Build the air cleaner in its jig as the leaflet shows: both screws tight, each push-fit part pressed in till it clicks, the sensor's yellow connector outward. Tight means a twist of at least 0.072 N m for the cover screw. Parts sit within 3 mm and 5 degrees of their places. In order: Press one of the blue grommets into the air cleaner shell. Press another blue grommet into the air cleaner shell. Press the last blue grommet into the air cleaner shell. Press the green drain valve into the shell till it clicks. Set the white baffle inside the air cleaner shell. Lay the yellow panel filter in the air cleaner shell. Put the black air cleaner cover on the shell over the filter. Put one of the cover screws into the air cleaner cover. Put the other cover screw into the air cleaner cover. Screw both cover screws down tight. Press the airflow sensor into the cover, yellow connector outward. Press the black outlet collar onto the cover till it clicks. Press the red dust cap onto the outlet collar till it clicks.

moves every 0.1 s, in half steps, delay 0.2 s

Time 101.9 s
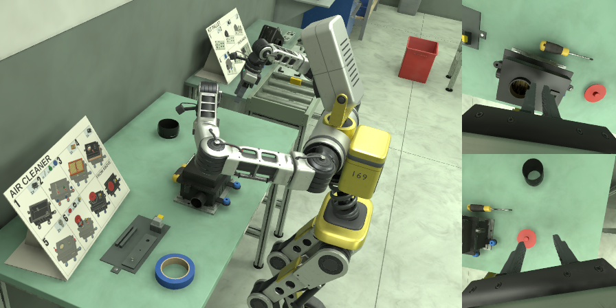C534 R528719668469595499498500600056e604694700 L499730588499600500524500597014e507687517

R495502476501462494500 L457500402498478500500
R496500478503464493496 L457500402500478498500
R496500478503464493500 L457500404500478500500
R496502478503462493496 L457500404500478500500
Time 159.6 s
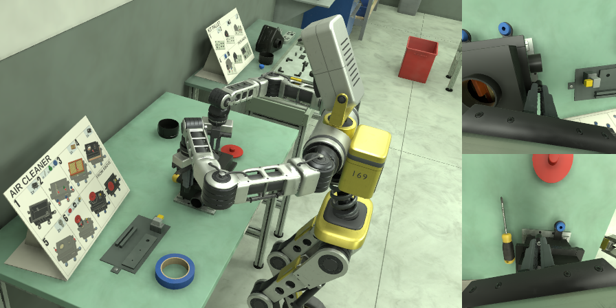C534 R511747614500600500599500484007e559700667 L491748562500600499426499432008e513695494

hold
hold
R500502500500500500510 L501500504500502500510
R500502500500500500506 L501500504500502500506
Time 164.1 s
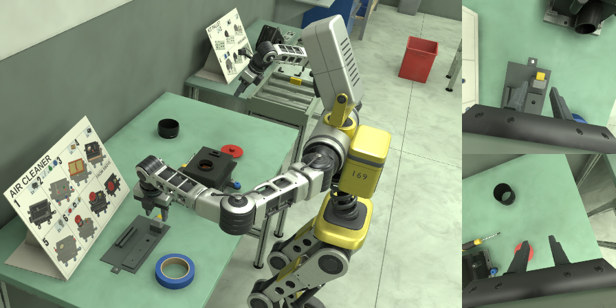C534 R530718678464591518545500589039e611686701 L471755530509597522593500463045e525699476

L501524504500498500500
L500512502
hold
hold
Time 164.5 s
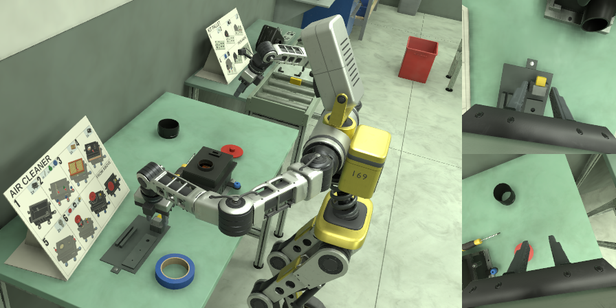C534 R530718678464591518545500589039e611686701 L471762531509597522593500464045e524701477

L502498500500500500460
L502498500500500500460
L500500500500500500460
L500500500500500500490
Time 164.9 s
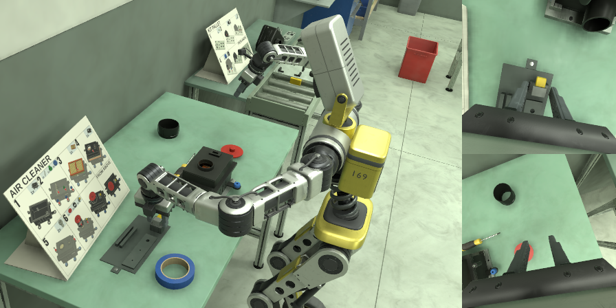C534 R530718678464591518545500589039e611686701 L471762532508597522593500464028e524701477

L500500500500500500490
L500500500500500500490
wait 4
L500488500
L500472500
L500450502
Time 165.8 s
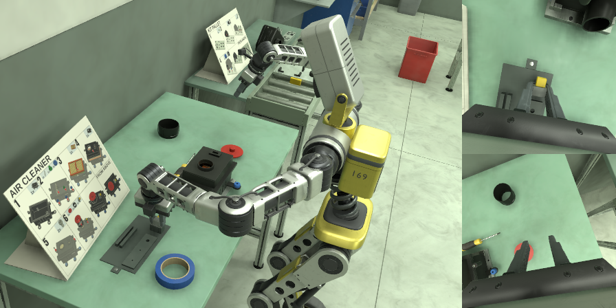C534 R530718678464591518545500589039e611686701 L471762532509597522593500464025e524701477

L503432506
L515422524
Re500502500 L525418544e493472507
L533418557
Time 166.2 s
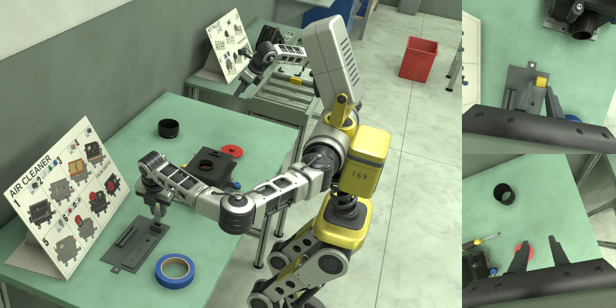C534 R530718678464591518545500589039e611686701 L472750532508597523593500464025e524698476

L536420560
L539428568
L545438575
L548450580
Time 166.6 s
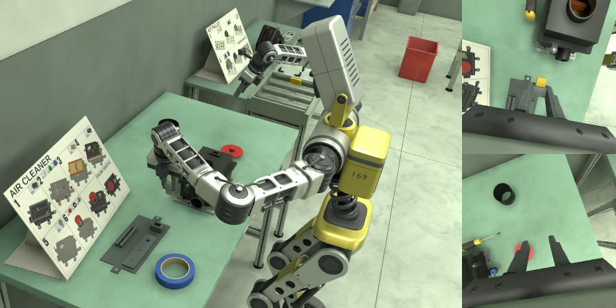C534 R530718678464591518545500589039e611686701 L479733545508597522593500464025e522693479

L551464586
L552478590e475478548
L554488591e475478552
L555494593
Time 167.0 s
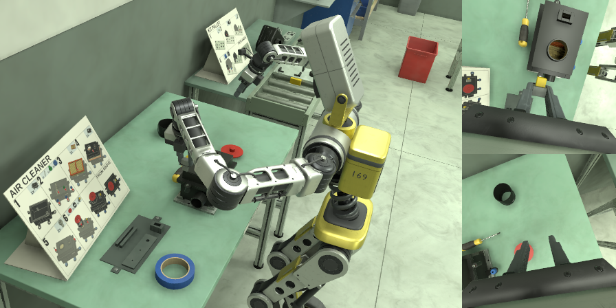C534 R530718678464591519545500589039e611686701 L490723563508597522593500464025e517688487

L555500593
L555502593
L554502591
L548510580
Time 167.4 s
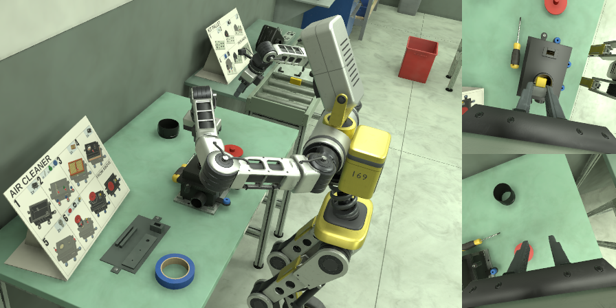C534 R530718678464591519545500589039e611686701 L502722583509597522593500464025e512684500

L537522564
L521528537
L508528511e498506509
L500518500e500500500
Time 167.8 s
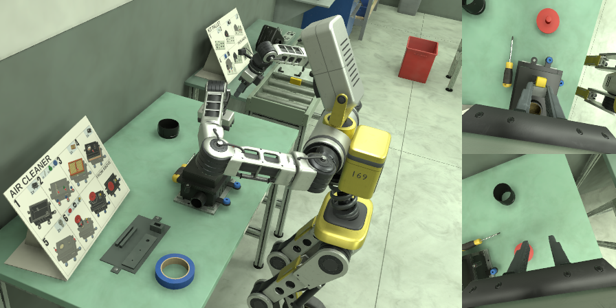C534 R530718678464591519545500589039e611686701 L511725599509597522593500464025e508684515

R500500500
hold
hold
L500506500
L500514500
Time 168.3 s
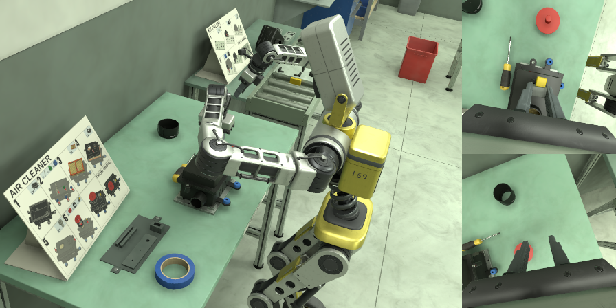C534 R530718678464591518545500589039e611686701 L512728599509597522593500464025e508684515

L502516500
L500512500
L500508500
hold
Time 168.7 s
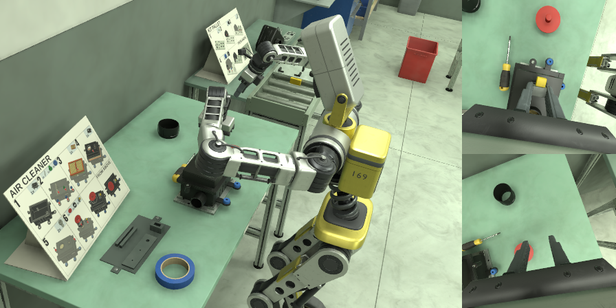C534 R530718678464591518545500589039e611686701 L512731599509597522593500464025e508685515

L500500500
hold
L500500500
L500508500
L500516500
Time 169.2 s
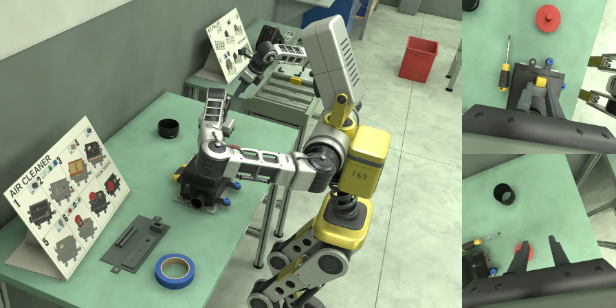C534 R530718678464591518545500589039e611686701 L512732599509597522593500464025e508686515

L500524500
L500526500
L500524500
L500526500
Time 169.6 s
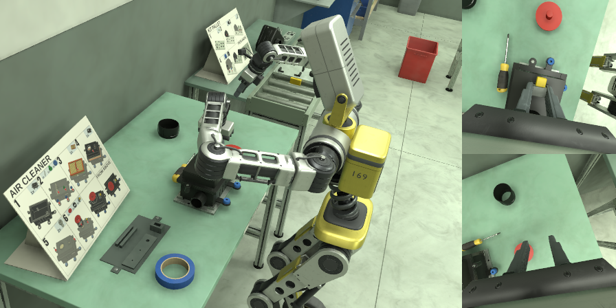C534 R530718678464591518545500589039e611686701 L512735599509597522593500464025e507687515

L500528500
L500524500
L500514500
L500502500
L500500500
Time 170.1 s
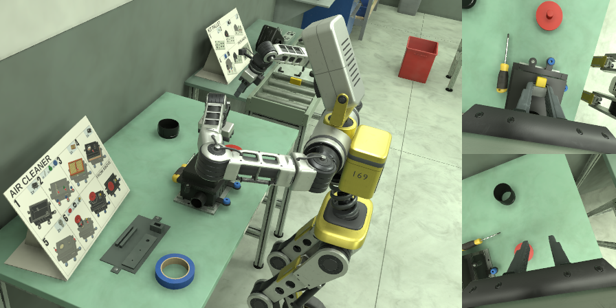C534 R530718677464591519545500589039e611686701 L512736599508597523593500464025e507688515

hold
hold
hold
L500500500500502500513
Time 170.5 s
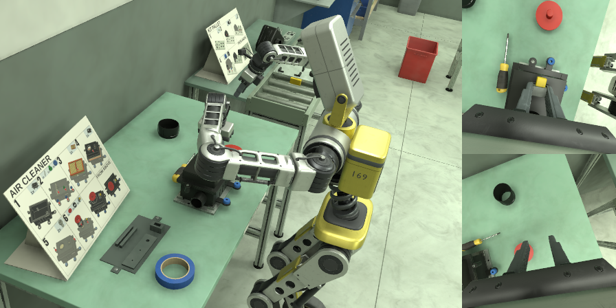C534 R530718678464591518545500589039e611686701 L512736599509597523593500464025e507688515

hold
hold
hold
hold
